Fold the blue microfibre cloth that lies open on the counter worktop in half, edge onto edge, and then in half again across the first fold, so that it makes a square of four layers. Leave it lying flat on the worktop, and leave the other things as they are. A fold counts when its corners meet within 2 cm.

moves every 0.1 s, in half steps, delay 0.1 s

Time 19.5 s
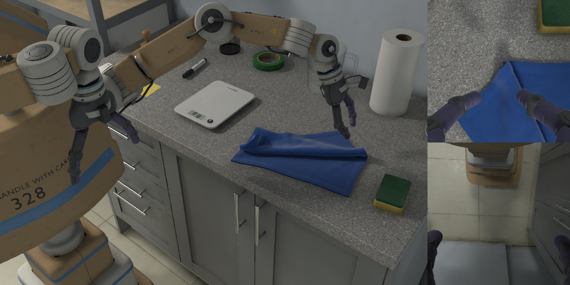C540 R439637410500600500565500576126t500426646i500574647e382590388 L579681480537591480453500412040t500528646i500472647e493613503

L491522541500508500500
L489532556498512499500
L489536558499514497500
L489538551501510498500
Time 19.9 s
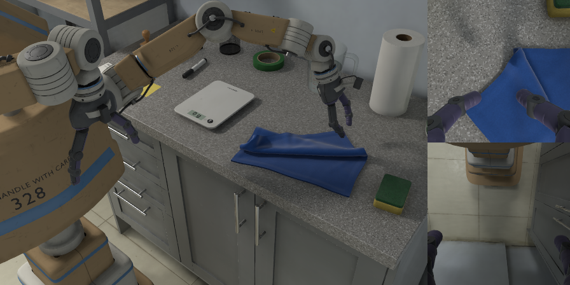C540 R439637410500600500565500576126t500426646i500574647e382590388 L578688490536590477446500416040t500528646i500472647e492616512

L490536539500508500500
L491532522
L495528509
L496520500
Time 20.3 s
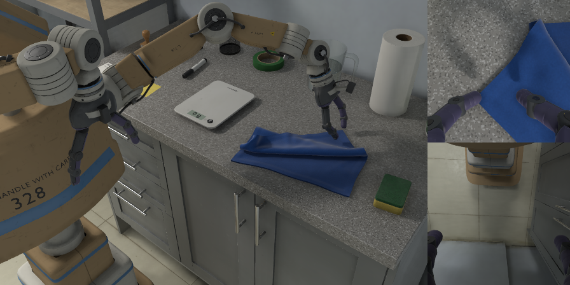C540 R439637410500600500565500576126t500426646i500574647e382590388 L577695495535591476443500418040t500528646i500472647e493620516

L496516500
hold
hold
hold
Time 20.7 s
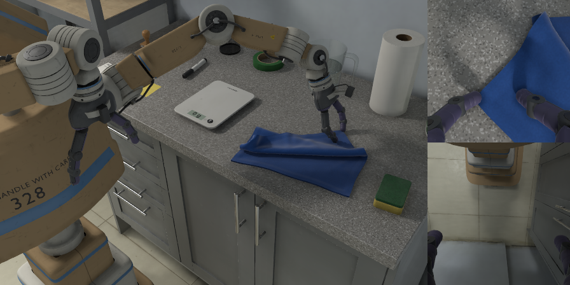C540 R439637410500600500565500576126t500426646i500574647e382590388 L577697495535590476443500418040t500528646i500472646e493621516

L496502500t500495500i500505500
hold
Lt500495500
L496504500t500495500i500504500
Lt500495500i500504500
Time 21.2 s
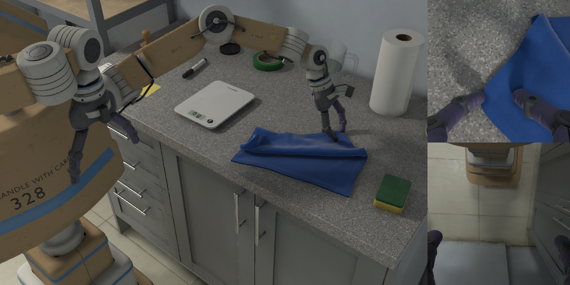C540 R439637410500600500565500576126t500426646i500574647e382590388 L577697495535590475443500418030t500523646i500476646e493621516

L496502500t500495500i500504500
Lt500495500i500504500
Lt500495500i500504500
Lt500496500
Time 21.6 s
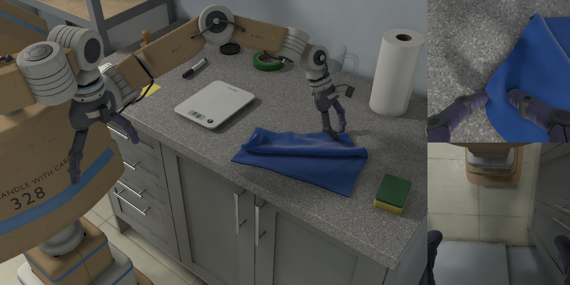C540 R439637410500600500565500576126t500426646i500574647e382590388 L577697495535590475443500418020t500517646i500481646e493621516

Lt500496500i500499500
Lt500496500i500498501
L495504502t500496500
Lt500496500
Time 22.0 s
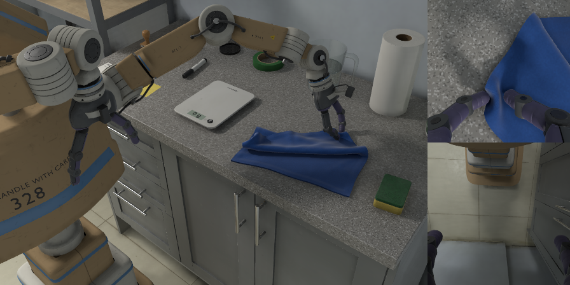C540 R439637410500600500565500576126t500426646i500574647e382590388 L577697495535590475443500418015t500513646i500481646e493621516

Lt500496500
L497502503t500496500
Lt500496501
Lt500496501
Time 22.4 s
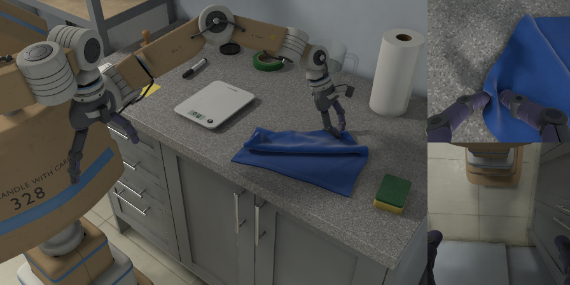C540 R439637410500600500565500576126t500426646i500574647e382590388 L577697495535590475443500418010t500508646i500482646e493621516

L496504500t500496500
L496504500t500495500
Lt500495498i500508498
Lt500484491i500526489
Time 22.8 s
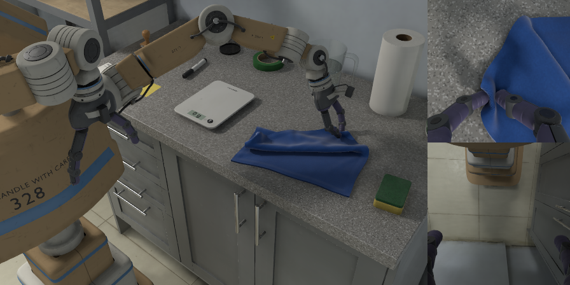C540 R439637410500600500565500576126t500426646i500574647e382590388 L577697495535590475443500418005t500503646i500481646e493621516

L495502502t500475482i500540476
Lt500472479i500542472
Lt500472480i500542473
L496500500
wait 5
L496482499500496500500
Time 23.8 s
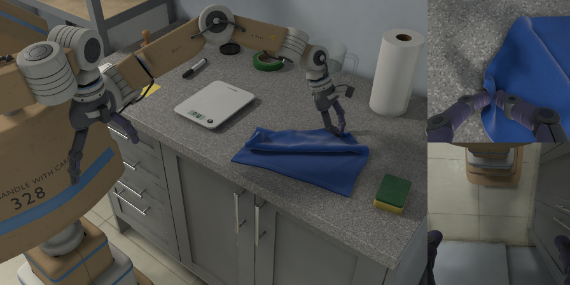C540 R439637410500600500565500576126t500426646i500574647e382590388 L577697495535590475443500418001t500502645i500484645e493621516

L494466498497492501500
L494452489497488503500
L492446482496486505500
L491442469494484504500
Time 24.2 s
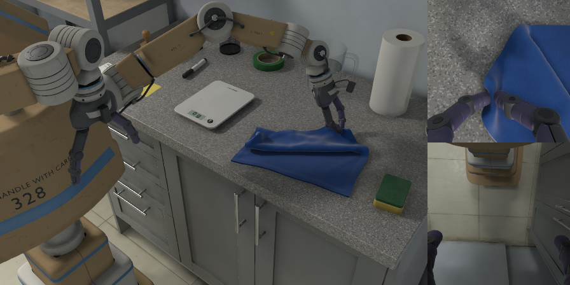C540 R439637410500600500565500576126t500426646i500574647e382590388 L576691494535591476448498414001t500502645i500484645e492617514

L489444457494482504500
L485450445494482504500
L484456436494482504500
L482464429493482506500
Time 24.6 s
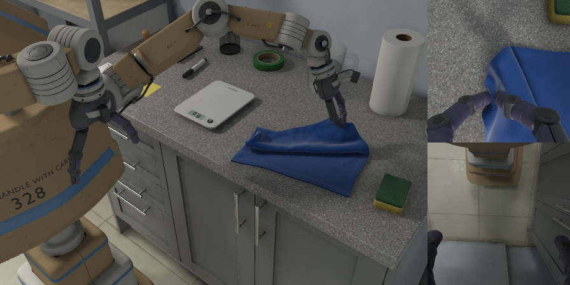C540 R439637410500600500565500576126t500426646i500574647e382590388 L575681485536591477459492409001t500502645i500484645e490611509

L482476425493482506500
L482488425494482504500
L483494432492484503500
L488498459495490502500
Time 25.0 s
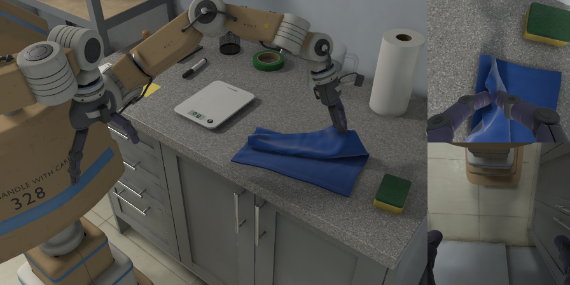C540 R439637410500600500565500576126t500426646i500574647e382590388 L572677469535591477472487405001t500502645i500484645e490609502

L491498484i500541474
hold
hold
hold
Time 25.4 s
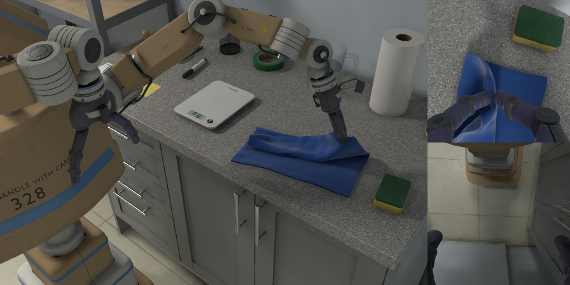C540 R439637410500600500565500576126t500426646i500574647e382590388 L571677466535591477475485404000t500502645i500484645e490608501

hold
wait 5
L493504478498494499500
L491512456496490500500
L488520446495486502500
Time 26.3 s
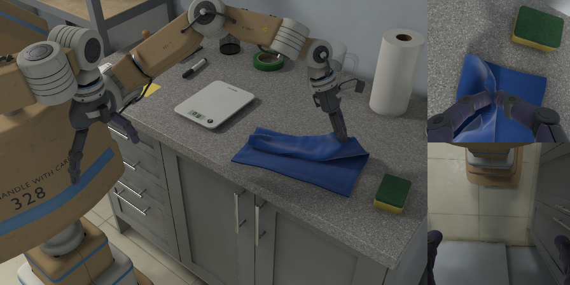C540 R439637410500600500565500576126t500426646i500574647e382590388 L571678463536590477477484404000t500501645i500484645e491609500

L487526450494484504500
L488528459494484504500
L489530468494486504500
L491532477495486502500
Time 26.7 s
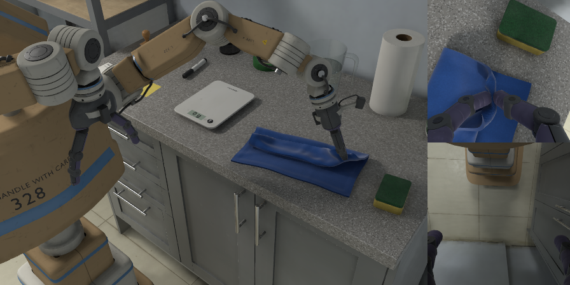C540 R439637410500600500565500576126t500426646i500574647e382590388 L569684453536591477488480403000t500501645i500484645e493612495

L493530485495488502500e515528495
L495526492495490502500
L497520497496492500500
L496510499
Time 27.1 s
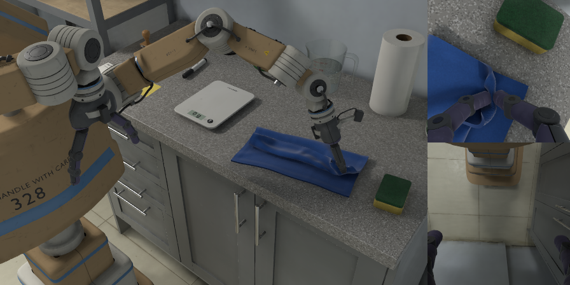C540 R439637410500600500565500576126t500426646i500574647e382590388 L569691450536591477496477403000t500501645i500484645e495616495

hold
hold
L496496500500498500500
hold
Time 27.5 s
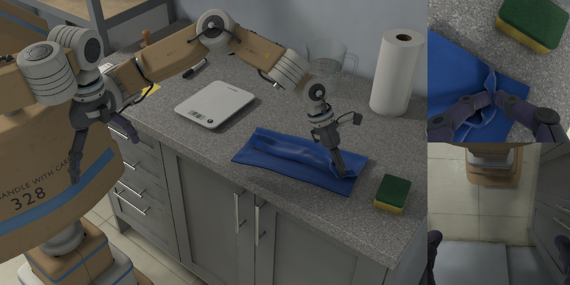C540 R439637410500600500565500576126t500426646i500574647e382590388 L568692450536590477497476403000t500501645i500484645e495616496

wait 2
L498494499t500474481i500540475
Lt500491493i500525488
L496494500t500527504i500489503
L496492500t500553502i500461502
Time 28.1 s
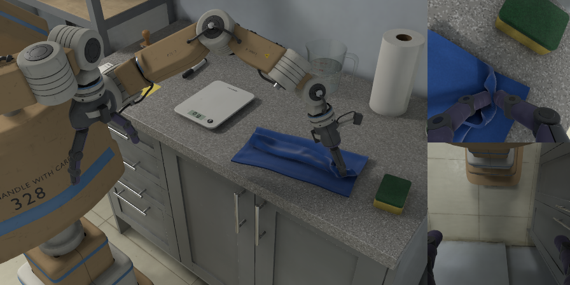C540 R439637410500600500565500576126t500426646i500574647e382590388 L569692450536590477498476403002t500504645i500486645e495616495

L496490500t500551501i500452501
L497486501t500532497i500466499
L496472500t500511498i500487498
L495458502
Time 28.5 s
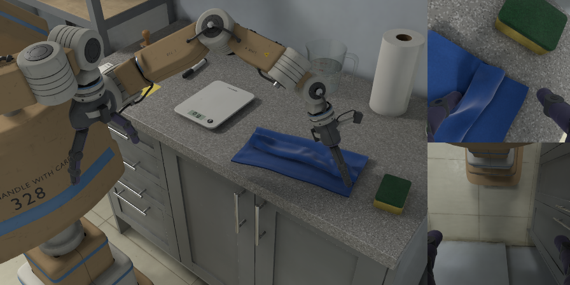C540 R439637410500600500565500576126t500426646i500574647e382590388 L569690450536590477498476403099t500558646i500443647e494614495

L487446517
L482444532499498502500
L479460537502486505500
L483482532503472510500
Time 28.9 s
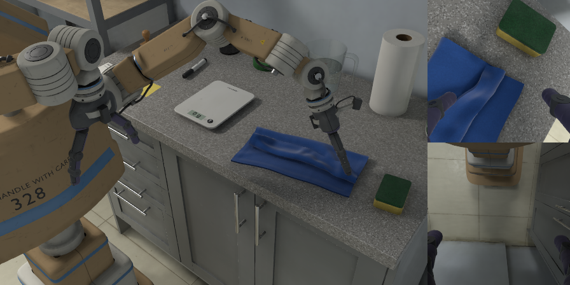C540 R439637410500600500565500576126t500426646i500574647e382590388 L567680455536590477500476403100t500559646i500442647e491609499

L484494526504464512500
L483496528504464512500
L482498532504462512500
L480500535504462512500
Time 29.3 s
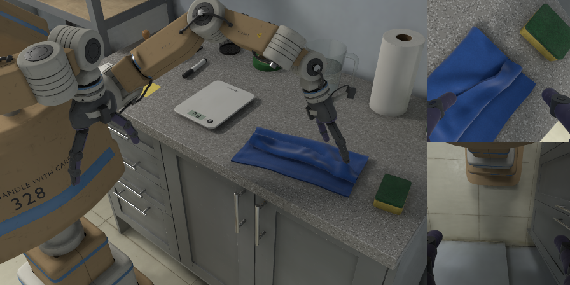C540 R439637410500600500565500576126t500426646i500574647e382590388 L564679461533594488525479405100t500559646i500442647e490608496

L479500537506462513500
L478502541506464513500
L478504541504464512500
L477504543504462512500
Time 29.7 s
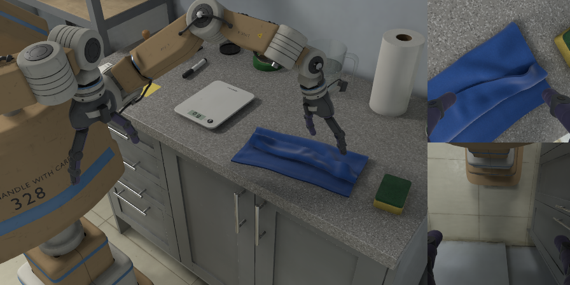C540 R439637410500600500565500576126t500426646i500574647e382590388 L560680469526597499551485415100t500559646i500442647e490608494

L479504543504462512500
L477504543504464512500
L477504545504462512500
L477504545504464512500
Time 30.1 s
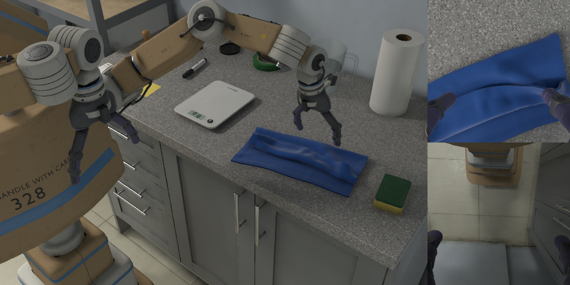C540 R439637410500600500565500576126t500426646i500574647e382590388 L556682478517598506572492432100t500559646i500442647e491609493

L477504543504464512500
L479504539505468510500
L484500524504480506500
hold
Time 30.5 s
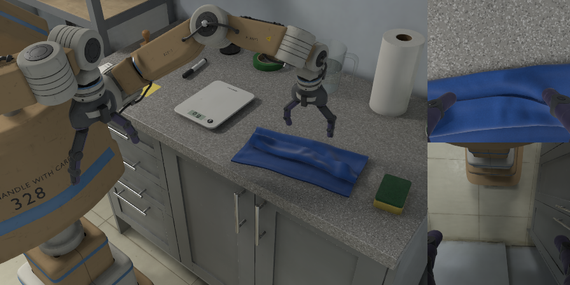C540 R439637410500600500565500576126t500426646i500574647e382590388 L552683487507599512587499451100t500559646i500442647e492611492

hold
L496498500500500500500
L497502501
L497518507500498500500
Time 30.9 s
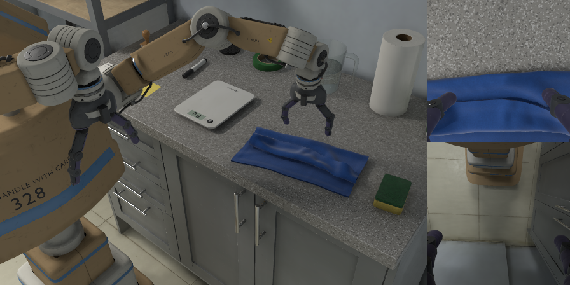C540 R439637410500600500565500576126t500426646i500574647e382590388 L552683487507599512588500452100t500559646i500442647e492611491

L498536512
L499542515500498500500
L498536510
L493526497497500501500
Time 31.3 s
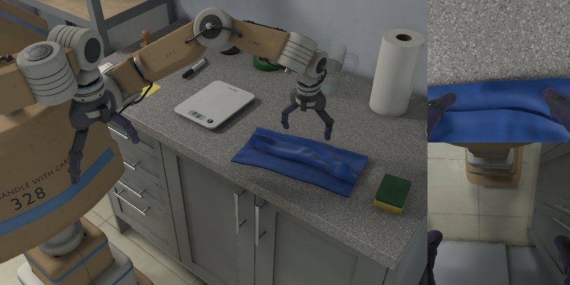C540 R439637410500600500565500576126t500426646i500574647e382590388 L553691489506599512588500453100t500559646i500442647e494614495

L485518484
L483510477495500502500
L482504474495500502500
L477502464492500503500
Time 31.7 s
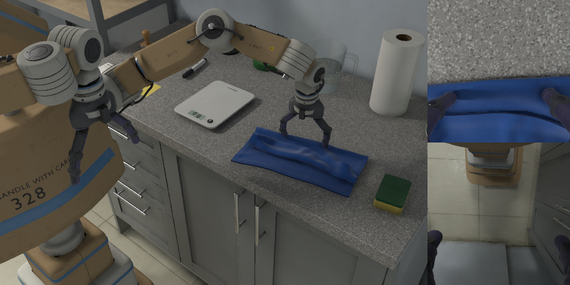C540 R439637410500600500565500576126t500426646i500574647e382590388 L551695486505599510588501453100t500559646i500442647e494615496

L471498453490500505500
L469496447487500506500
L467496447486500508500
L467498447486500508500
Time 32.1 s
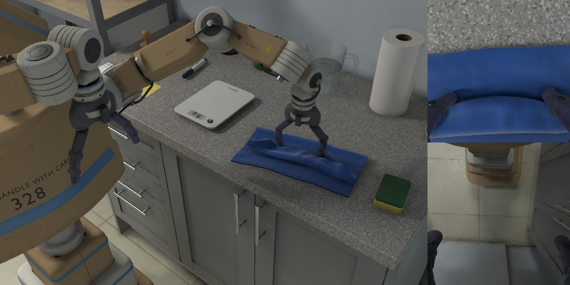C540 R439637410500600500565500576126t500426646i500574647e382590388 L546695476501600503588500453100t500559646i500442647e494614497

L466496444487500506500
L467496447489498506500
L467496447489500506500
L469498447487500506500
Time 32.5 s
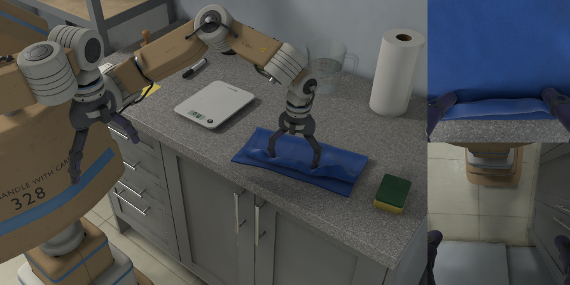C540 R439637410500600500565500576126t500426646i500574647e382590388 L539695465496600495589501454100t500559646i500442647e494614496

L470496450487500506500
L478496468
hold
hold
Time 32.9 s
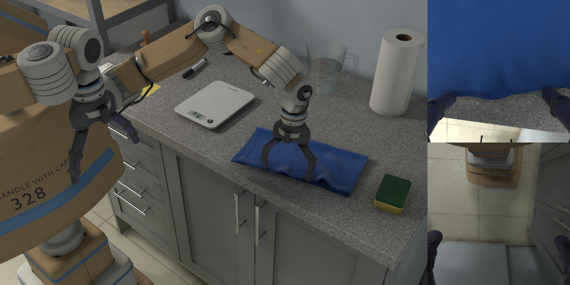C540 R439637410500600500565500576126t500426646i500574647e382590388 L535695456493599488589500453100t500559646i500442647e494614497

hold
hold
L487470499497500501500t500486500i500512500
L475444503498500499500
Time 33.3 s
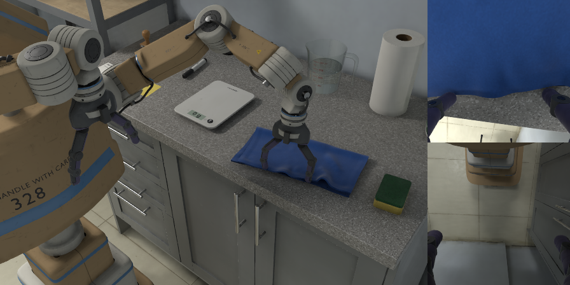C540 R439637410500600500565500576126t500426646i500574647e382590388 L535695456493599488588501453099t500558646i500443647e493613497

L463438531506500496500t500489500i500512500
L456448560514500492500i500512500
L454462581521500491500t500498500i500512500e461454545
L455474590523500490500t500496500i500512500e458456542
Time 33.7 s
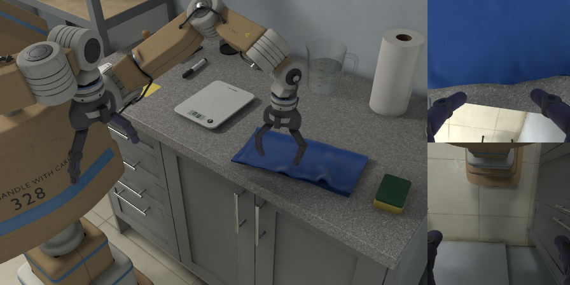C540 R439637410500600500565500576126t500426646i500574647e382590388 L528684464497600493589499453070t500545646i500459647e487605507

L460482588523500490500t500493500i500511500e460464536
L466486579521500491500t500489500i500505500e464472531
L472488562517500494500t500488500i500505500e473478522
L478488547512500496500t500494499i500511498
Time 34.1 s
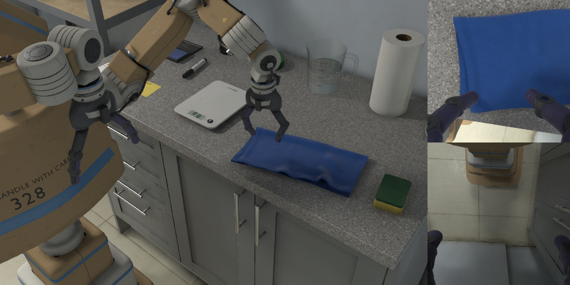C540 R439637410500600500565500576126t500426646i500574647e382590388 L521681481505600507588499453049t500535646i500469647e479599515

L486492527507500498500t500483495i500530490
Lt500494499i500507499
Lt500502502i500490503
Lt500507503
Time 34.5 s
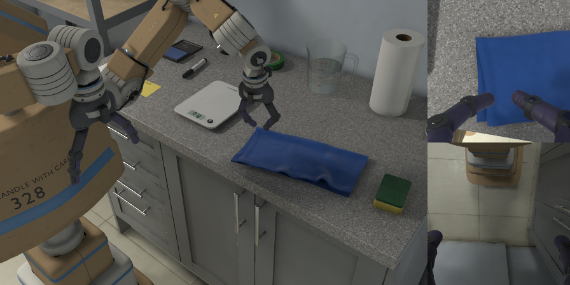C540 R439637410500600500565500576126t500426646i500574647e382590388 L519680486506599511588500453020t500523644i500486643e478598517

Lt500504501
L496500499
L501520498503500499500
L504544495
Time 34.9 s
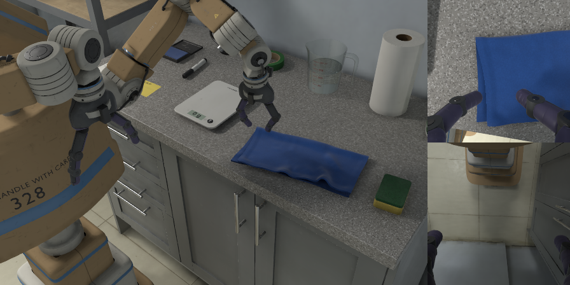C540 R439637410500600500565500576126t500426646i500574647e382590388 L519680486506599511588500453039t500528646i500473647e478599516

L504554495
L502552494501500498500
L501542498
L498532499
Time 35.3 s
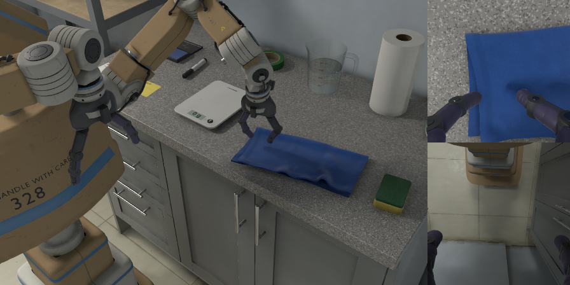C540 R439637410500600500565500576126t500426646i500574647e382590388 L521692485506599513588500453040t500528646i500472647e483603515

L496522499
L496516500
L497508501
hold
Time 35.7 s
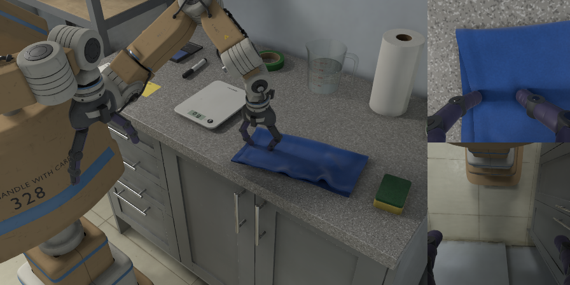C540 R439637410500600500565500576126t500426646i500574647e382590388 L521696485507599513588500453040t500528646i500473647e484605515

L498502499i500499500
hold
Lt500495500i500504500
hold
L496500500
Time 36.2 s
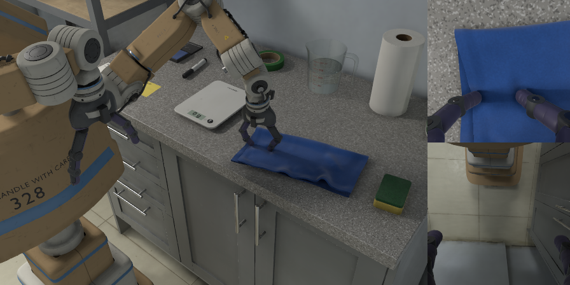C540 R439637410500600500565500576126t500426646i500574647e382590388 L521696485507599513588500453037t500526646i500473646e484605515

Lt500495500i500504500
Li500504500
Lt500495500
Lt500495500i500504500
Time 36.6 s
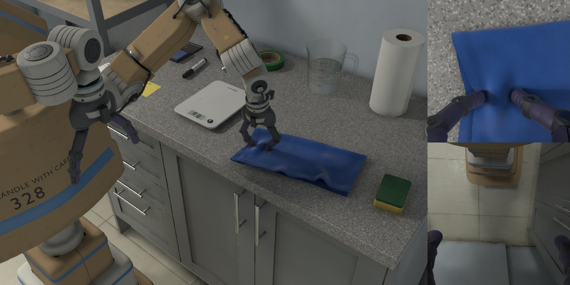C540 R439637410500600500565500576126t500426646i500574647e382590388 L521696485507599513588500453028t500522646i500477646e484605515

hold
Lt500495500i500504501
Lt500495500i500499501
Lt500495500
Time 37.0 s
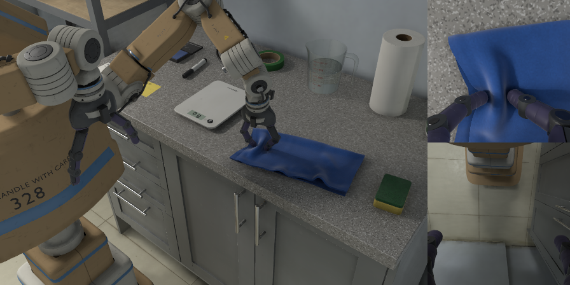C540 R439637410500600500565500576126t500426646i500574647e382590388 L521696485507599513588500453020t500517646i500480646e484605515

Lt500495500
Lt500495500i500498500
Lt500495500
Lt500495500
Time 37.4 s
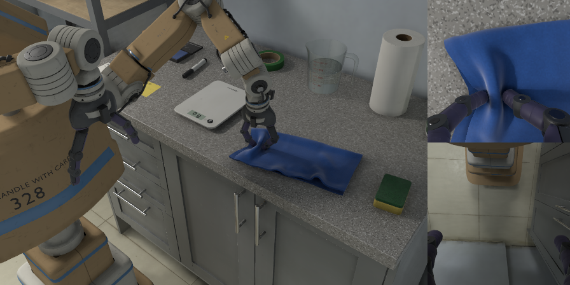C540 R439637410500600500565500576126t500426646i500574647e382590388 L521696485507599513588500453015t500511646i500479646e484605515

Lt500495500
Lt500495500
Lt500495500
Lt500495500
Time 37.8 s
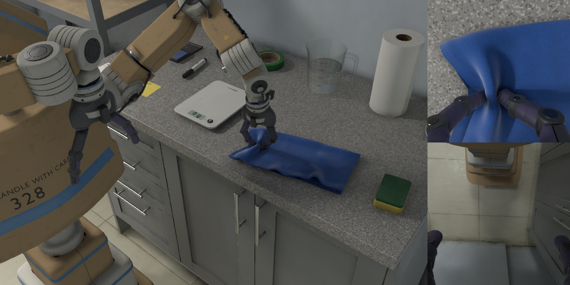C540 R439637410500600500565500576126t500426646i500574647e382590388 L521696485507599513588500453011t500506646i500479646e484605515

Lt500495497i500508498
Lt500483490i500527489
Lt500474482i500541478
Lt500472480i500543474
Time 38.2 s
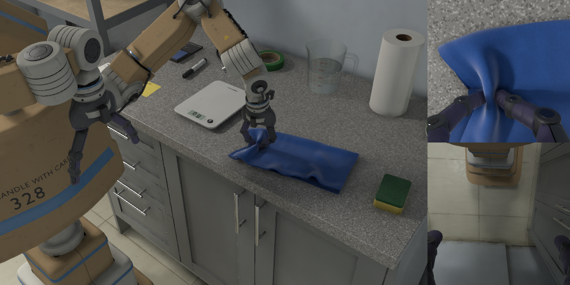C540 R439637410500600500565500576126t500426646i500574647e382590388 L521697485507599513588500453004t500502645i500481645e484605515

hold
hold
L498482499498500499500
L500466500495500496500
L505452498494502493500
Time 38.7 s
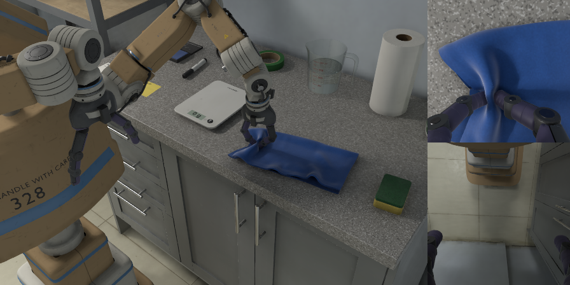C540 R439637410500600500565500576126t500426646i500574647e382590388 L521694485508599511588498453003t500502644i500482645e483604517

L509446493492502493500
L520444486492500493500
L531446482490500492500
L543450478491502490500i500541475
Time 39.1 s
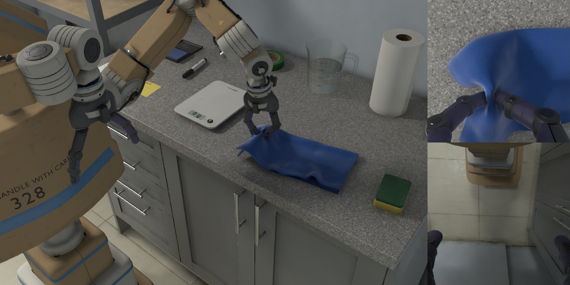C540 R439637410500600500565500576126t500426646i500574647e382590388 L526683482513599505588491453003t500502645i500482645e480601517

L549456474491502490500
L554464469489500489500
L557474468489500489500
L557484468489502489500
